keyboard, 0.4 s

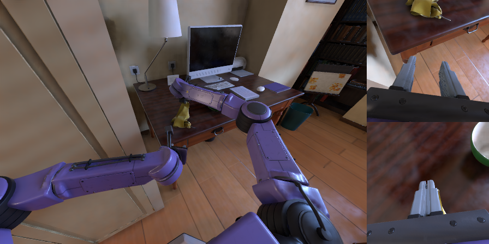R 20 398 691, 19 70 69, 96 0 -26, 2. L -23 426 328, 12 64 76, 99 0 -16, 44. Camera 504, 0 65 76, 100 0 0

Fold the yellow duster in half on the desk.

R> d6 f32 w31 i3 q3 l1 x2
